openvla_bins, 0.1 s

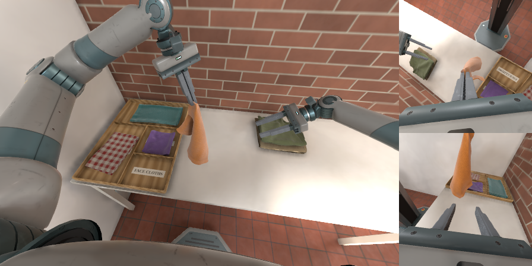R 282 -19 666, -85 32 41, 2 -77 64, 61. L -26 -115 515, 28 68 68, -83 53 -19, 3. Base. Head 8 50. Camera 1579, 0 -64 -77

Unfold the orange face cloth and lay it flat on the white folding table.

128 126 128 128 127 125 121 129 130 126 132 134 139 0 128 128 128 128 128
